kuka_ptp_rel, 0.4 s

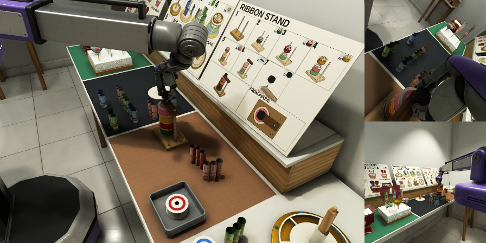R joints 31 87 273 25 -114 -135, 644 -289 168, 0 0 -100, -32 95 0, 26, tips 15 24 122, 24 64 123, 6 65 123, -8 30 68, -17 31 61. Torso joints 715. Base. Camera 444 -988 616, 27 74 -61, 94 -35 0

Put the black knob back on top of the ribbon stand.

PTP_REL {A1 -0.05, A2 -0.16, A3 0.2, A4 -0.01, A5 0.17, A6 -0.03}
GRIP(10.3)
